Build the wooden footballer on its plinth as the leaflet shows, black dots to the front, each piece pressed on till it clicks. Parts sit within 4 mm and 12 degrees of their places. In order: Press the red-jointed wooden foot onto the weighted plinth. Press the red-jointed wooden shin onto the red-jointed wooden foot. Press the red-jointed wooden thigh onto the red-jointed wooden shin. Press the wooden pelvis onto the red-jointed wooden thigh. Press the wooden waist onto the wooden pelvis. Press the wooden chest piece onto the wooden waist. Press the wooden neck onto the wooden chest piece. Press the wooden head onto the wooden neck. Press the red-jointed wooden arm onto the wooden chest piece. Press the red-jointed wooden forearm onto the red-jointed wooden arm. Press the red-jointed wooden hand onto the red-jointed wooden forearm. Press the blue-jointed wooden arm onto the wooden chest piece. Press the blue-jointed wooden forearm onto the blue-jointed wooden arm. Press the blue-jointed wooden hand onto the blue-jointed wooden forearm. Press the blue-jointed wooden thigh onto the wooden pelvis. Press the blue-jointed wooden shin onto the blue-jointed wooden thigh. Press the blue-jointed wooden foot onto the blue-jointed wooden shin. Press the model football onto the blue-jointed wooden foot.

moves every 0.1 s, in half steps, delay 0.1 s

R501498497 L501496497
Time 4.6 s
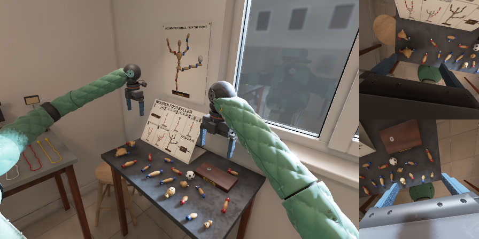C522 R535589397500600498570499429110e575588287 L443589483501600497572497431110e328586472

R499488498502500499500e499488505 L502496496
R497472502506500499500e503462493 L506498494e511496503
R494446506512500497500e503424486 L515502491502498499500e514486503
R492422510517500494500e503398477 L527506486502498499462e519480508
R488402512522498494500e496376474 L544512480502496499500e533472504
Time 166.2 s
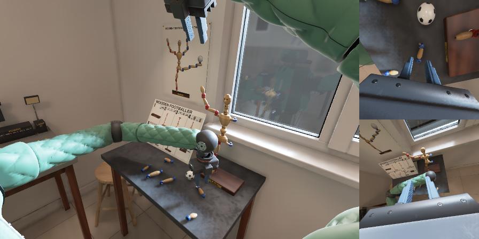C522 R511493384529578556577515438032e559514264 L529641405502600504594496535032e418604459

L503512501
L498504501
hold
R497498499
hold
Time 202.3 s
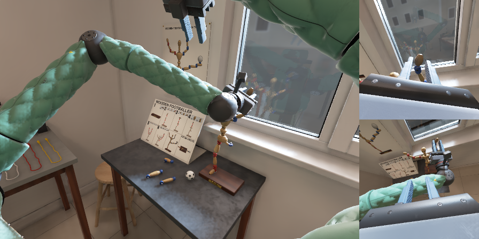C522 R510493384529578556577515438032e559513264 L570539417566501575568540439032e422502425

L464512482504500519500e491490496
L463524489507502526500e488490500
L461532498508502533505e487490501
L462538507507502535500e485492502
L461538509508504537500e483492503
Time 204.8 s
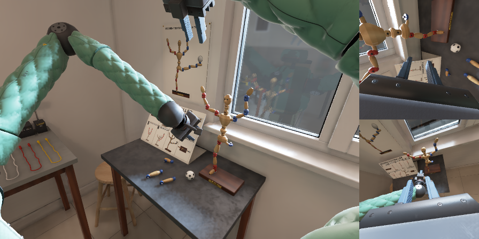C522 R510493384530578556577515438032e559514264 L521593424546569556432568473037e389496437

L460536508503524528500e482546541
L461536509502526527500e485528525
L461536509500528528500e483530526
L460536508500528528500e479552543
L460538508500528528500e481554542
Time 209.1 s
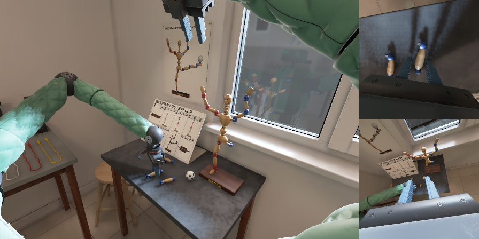C522 R510493385530578555577515438032e559514264 L472654434502600504455497589037e362546469

L501506497
hold
hold
L499496498500500500463
hold
hold
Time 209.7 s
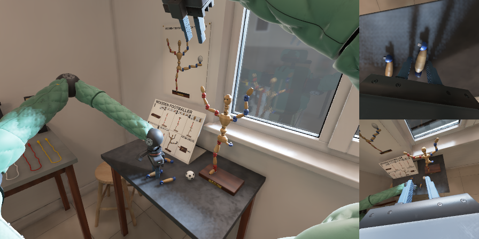C522 R510493385530578556577515438032e559514264 L472655434502600504455497589037e363548470

hold
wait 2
L499492498
L499486498
L501478497500498500500
L504468495500496496500
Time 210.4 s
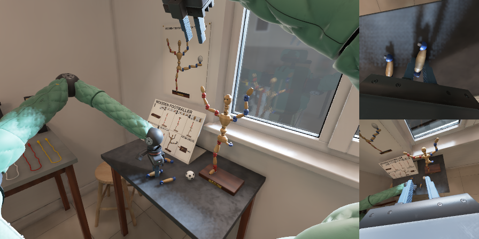C522 R510493385530578556577515438032e559514264 L472654434502600504455497589020e363547470

L514460492498492489500e498492497
L526456489496488486500e501492497
L542454484495482480500e502498499
L553454480495476475500e507502500
L560452476492474472500e512502500
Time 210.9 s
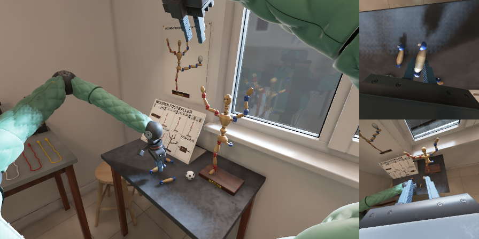C522 R510493385530578556577515438032e559514264 L478644431512599502447505584020e360544469

L566450474491476470500e516500500
L566454474492476472500e521500499
L570454472494474471500e528500500
L571456471493474469500e534500498
L571458471493474469500
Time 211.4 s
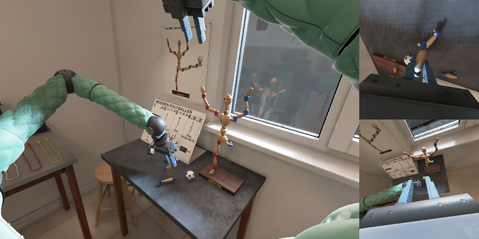C522 R510493385530578555577515438032e559514264 L496633424537593501432526568020e364543468

L570458472493474469500
L566460474494476471500
L564458478492476472500
L564458483491474470500
L563458485493474469500
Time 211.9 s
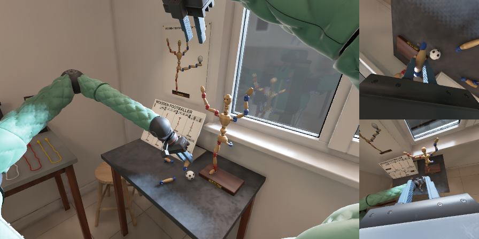C522 R510493385530578556577515438032e559514264 L516622417559580506428549549020e373543467

L563460488494474471500e549534503
L561458489494474471500e550536502
L558458488493474469500e550542502
L557460489493474469500
L553460491493474469500
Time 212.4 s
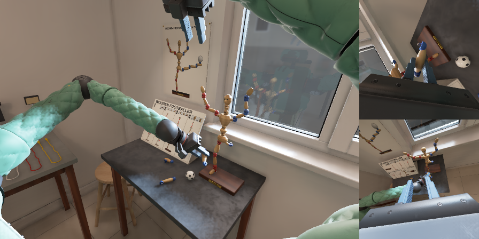C522 R510493385530578556577515438032e559514264 L533612414576563518435571528020e384550468

L551460492493474469500
L548462495494474471500
L546464496494474471500
L543466498494474471500
L539466500494474471500
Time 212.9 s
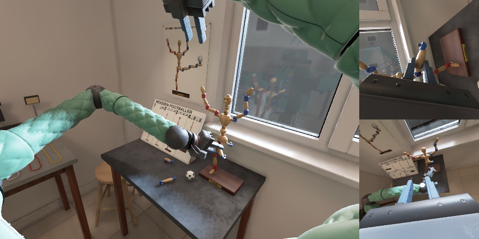C522 R510493385530578556577515438032e559514264 L549602412584542534453588508020e398562467

L539468502493474469500
L537474503493474469500e560544483
L535476507494474471500
L533480508494474471500
L529486513494474471500
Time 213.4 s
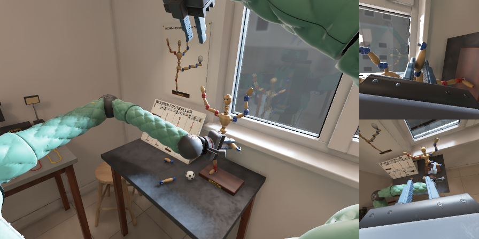C522 R510493384529578556577515438032e559513264 L560594413583523552478597493020e413572462

L524490516494474471500
L520494521493476474500
L514498524496478477500e536536483
L507504524496482481500e528528485
L504508519496488486500
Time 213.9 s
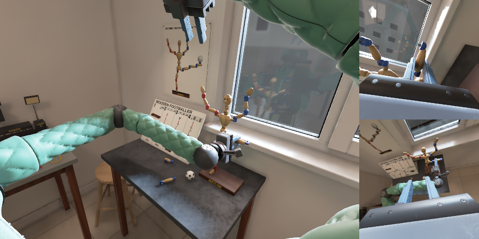C522 R510493384529578556577515438032e559513264 L568592418572507569505599484020e425583456

L502512515498494492500
L501508509500496496500
L499506505
hold
hold
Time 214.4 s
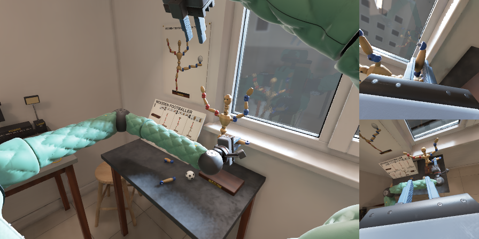C522 R510493384530578556577515438032e558514264 L569595421568503573514598483020e428587455

hold
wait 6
L495496503
hold
hold
hold
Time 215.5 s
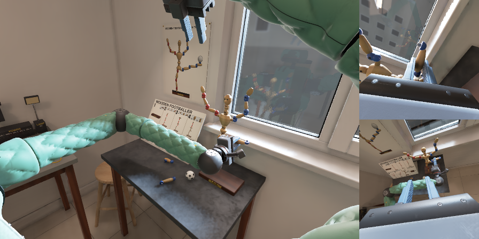C522 R510493384529578556577515438032e559514264 L569595422568503573513598483020e427587455

L497498499503502501500
L496500500
L496500500503500501500
L496502500
L497504499
L497504499
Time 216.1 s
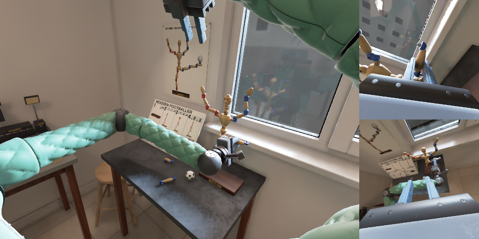C522 R510493384529578556577515438032e559514264 L569596422568502573513598485020e427587456

hold
L496502500
hold
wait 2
L497496502
L498492501
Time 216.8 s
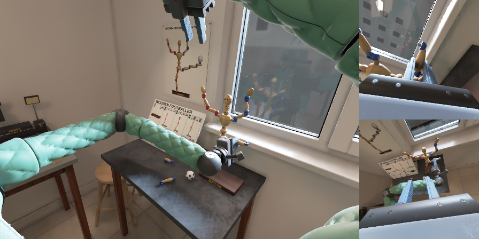C522 R510493384529578556577515438032e559514264 L569597422568502573513598485020e427587456

L499492498
L500492496
L498496497
L496500498
L497504499
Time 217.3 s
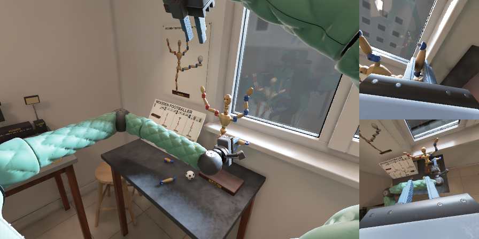C522 R510493384529578556577515438032e558514264 L569596421568503573513598485020e427587455

L498504501498500501500
hold
hold
hold
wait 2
L497502499
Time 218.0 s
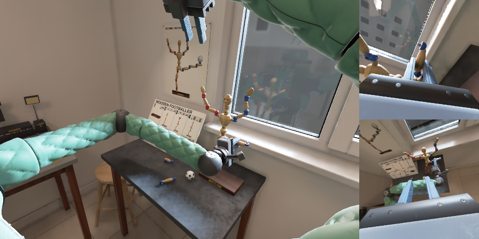C522 R510493384529578556577515438032e558514264 L569597421568503573512598484020e427588455

L497506499e502506499
L497508499
L497506499
hold
L497506502
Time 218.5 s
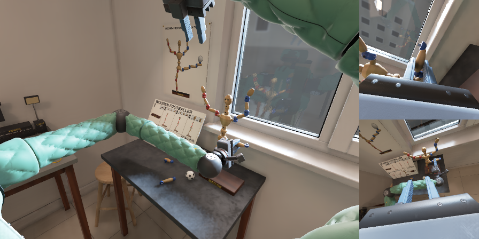C522 R510493384530578556577515438032e559513264 L569599421568503573512598485020e427588455

hold
hold
L498502501
L498502501497500499514
L498500501499500498513
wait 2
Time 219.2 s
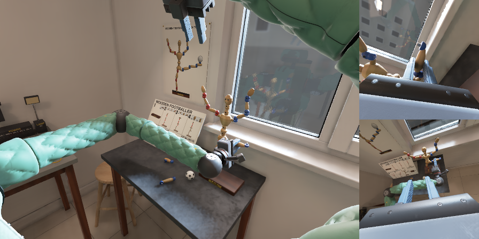C522 R510493385529578556577515438032e559514264 L570599421568503573512598485032e428588455

hold
L492496495
L488498491
L480498482
L473498474499502503500e495502503
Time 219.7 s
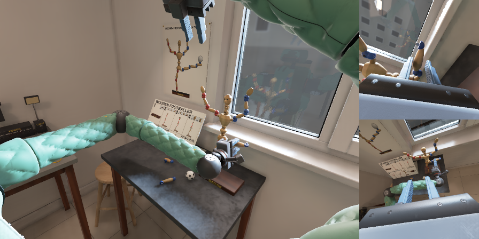C522 R510493384529578556577515438032e559513264 L568599420568503573512598485033e427589455

L467502473502508508500e483490510
L465502477504514514500e473486516
Re504508507 L463506480505518520500
L462510488508522525500
L463512489509526527500
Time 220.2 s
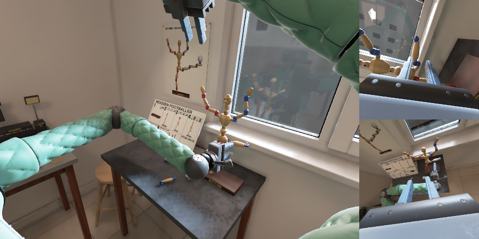C522 R510493385529578556577515438032e558514264 L559601414575509565498599487033e421585459

L461520493508528528500
L461516498508526528500
L458518500509526530500
L458518500508526528500
L459518501506526529500
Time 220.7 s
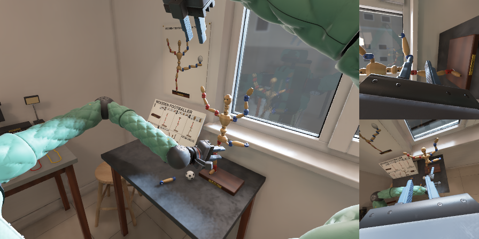C522 R510493384529578556577515438032e559514264 L548607413585526547471596500033e405575466

L461520500506526529500
L461518500508526528500
L458520504508526528500
L460520503508526528500e456444501
L458520504508526528500e460436496
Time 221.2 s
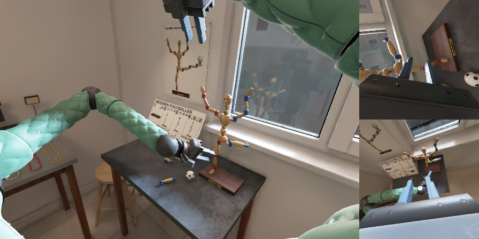C522 R510493385529578556577515438032e559514264 L537614414584546529449584517033e389563469

L457518502509526530500e465438493
L457520502509526530500e472440491
L459522501509526530500e482436485
L460522503509526530500e487432482
L458522504507526531500e493428476
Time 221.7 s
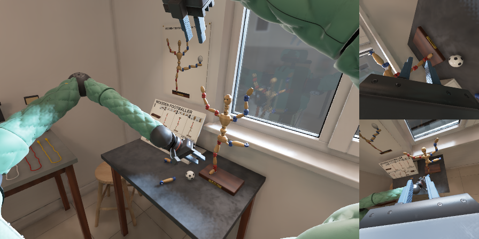C522 R510493385530578556577515438032e559514264 L526620415575565514435566538033e379546467

L457518502506526529500e498428473
L456520501508526528500
L457522502508526528500e506462483
L455524503509526530500e500502500
L454524504509526530500e500516507
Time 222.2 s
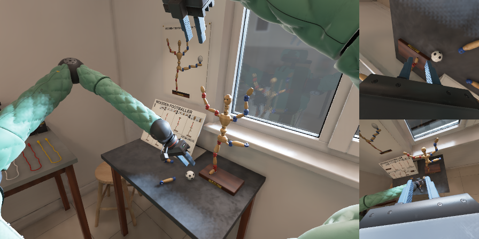C522 R510493384530578556577515438032e559514264 L514627416557582503432545559033e376529461

L455522506509526530500
L456522508509526530500
L456522505508526528500
L457522507508526528500
L458520509510526529500
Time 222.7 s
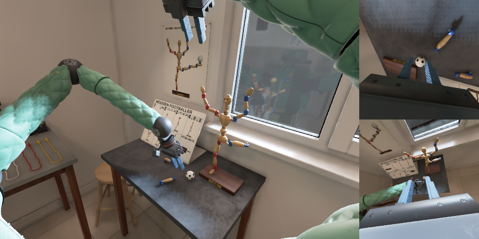C522 R510493385530578556577515438032e559514264 L502633419534594499440523577033e375530462

L460522508509526530500e527502498
L464524505508524528500
L466522506508522525500
L471522506506520522500
L479520503505516516500
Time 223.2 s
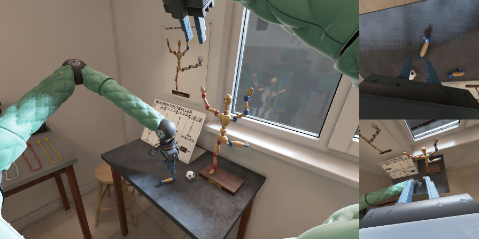C522 R510493385530578556577515438032e559514264 L492639422509600502457503590033e379530461

L485518502504510511500e523528507
L493512500502506508500e514536512
L496510500e508536514
Le508526509
hold
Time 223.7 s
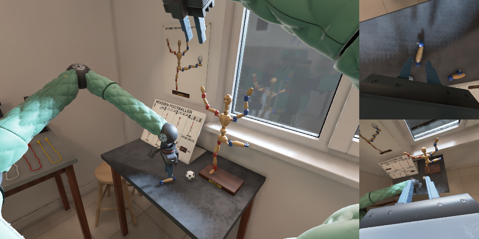C522 R510493385530578556577515438032e559514264 L489644423502600503463497593033e382535463

hold
hold
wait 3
L499498498
L501498497
hold
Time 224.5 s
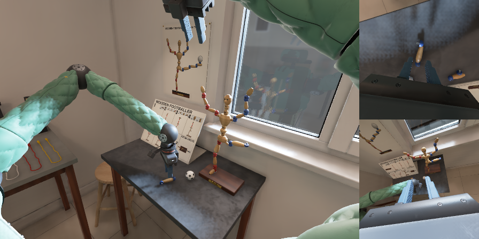C522 R510493385530578556577515438032e559514264 L489644423502600503463497593033e382536463

hold
hold
L499514498
L499530498
L499542498501498502500
L502544499499498503500e530526503
